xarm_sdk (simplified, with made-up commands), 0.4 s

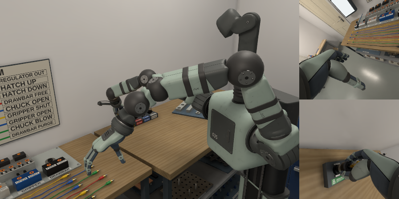R 377 -704 944, -1 2 -100, -48 -88 -2, 26, tips 12 20 104, 20 58 105, 6 60 105, -8 34 52. L 570 72 1155, 0 0 -100, -100 0 0, 81, tips 13 10 103, 18 -89 104, 3 -89 105, -11 -90 102. Base. Camera 644 696 1579, -30 -89 -35, -94 33 -3
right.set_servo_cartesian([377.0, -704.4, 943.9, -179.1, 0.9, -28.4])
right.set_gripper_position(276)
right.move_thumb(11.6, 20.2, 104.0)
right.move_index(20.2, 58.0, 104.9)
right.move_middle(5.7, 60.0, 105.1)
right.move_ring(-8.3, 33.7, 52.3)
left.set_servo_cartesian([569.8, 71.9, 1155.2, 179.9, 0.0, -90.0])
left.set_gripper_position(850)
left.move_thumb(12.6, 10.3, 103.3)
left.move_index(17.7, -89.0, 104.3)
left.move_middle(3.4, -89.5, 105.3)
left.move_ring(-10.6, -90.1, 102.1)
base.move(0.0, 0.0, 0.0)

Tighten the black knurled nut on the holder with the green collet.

right.set_servo_cartesian([376.8, -706.3, 943.7, -179.6, 0.7, -49.8])
right.set_gripper_position(99)
right.move_thumb(16.8, 48.3, 93.3)
right.move_index(18.1, 44.9, 101.3)
right.move_middle(4.8, 44.6, 99.7)
right.move_ring(-8.3, 33.7, 49.7)
left.set_servo_cartesian([570.8, 72.2, 1154.7, 179.9, 0.0, -90.0])
base.move(-0.1, -0.1, 0.0)
